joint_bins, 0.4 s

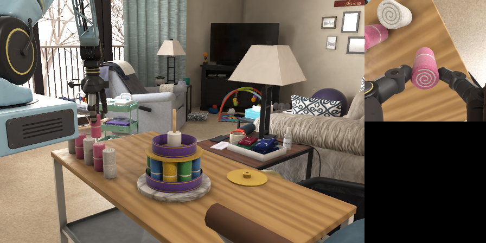R joints -31 47 10 95 -12 39 2, 619 440 144, 0 -1 -100, 71 71 -1, 38, tips 0 -32 176, 30 106 172, 0 29 178, -30 108 170. Torso joints 553. Camera -226 -736 473, 75 61 -24, 64 -77 1

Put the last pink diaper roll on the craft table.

127 137 126 127 126 120 129 38 128 128 128 128 128 128 128 128 128 128 128 128 128
